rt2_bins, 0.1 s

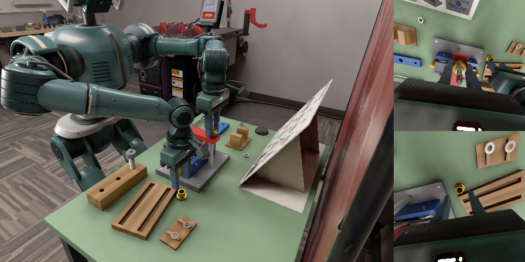R 505 -143 67, 0 1 -100, -1 -100 -1, 42. L 517 2 164, 0 0 -100, 0 -100 0, 29. Base. Camera 827 -572 522, -47 74 -49, 84 54 1

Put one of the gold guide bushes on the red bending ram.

0 128 128 128 128 128 128 159 128 128 127 128 128 128 254 128 128 128
